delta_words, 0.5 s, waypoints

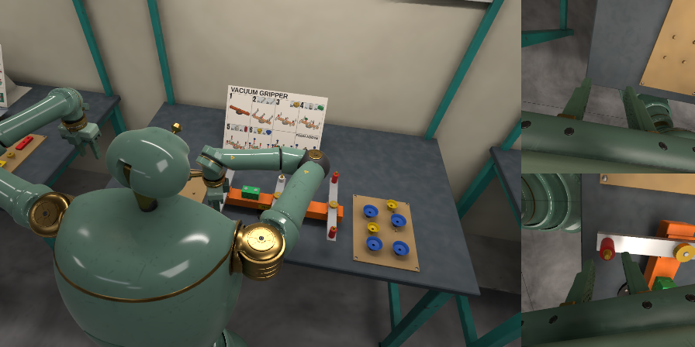R -121 870 683, 0 100 0, -14 0 99, 37. L -555 777 822, 0 100 0, 98 0 -19, 45. Base. Camera 1019, 2 72 69, 100 -3 0

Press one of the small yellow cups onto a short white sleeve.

R right 113 up 29 cw 12 open 20 L right 0 B500500500
